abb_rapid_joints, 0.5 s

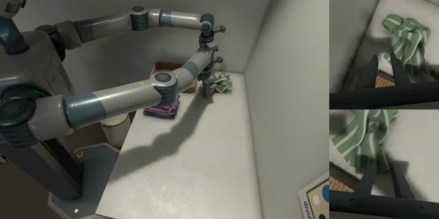R joints 85 -7 -96 40 -98 71 -129, 810 83 33, 24 5 -97, -3 -100 -6, 37. L joints 92 18 -93 46 84 -77 -144, 872 226 119, 25 3 -97, 12 -99 0, 31. Torso joints 629. Base. Camera 387 -646 772, 15 66 -74, 97 -24 -1
T_ROB_R: MoveAbsJ [85.3,-7.1,-95.7,39.9,-98.1,71.3,-128.8], vmax, fine, tool0;
T_ROB_R: g_MoveTo 37.3;
T_ROB_L: MoveAbsJ [91.9,18.5,-93.2,46.2,84.4,-76.9,-144.2], vmax, fine, tool0;
T_ROB_L: g_MoveTo 30.7;
Set_torso [629.2];
Set_base [0.0,0.0,0.0];

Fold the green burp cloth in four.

T_ROB_R: MoveAbsJ [84.6,-8.6,-95.9,36.6,-98.1,71.1,-130.5], vmax, fine, tool0;
T_ROB_L: MoveAbsJ [91.2,18.5,-93.1,46.3,84.1,-76.3,-144.6], vmax, fine, tool0;
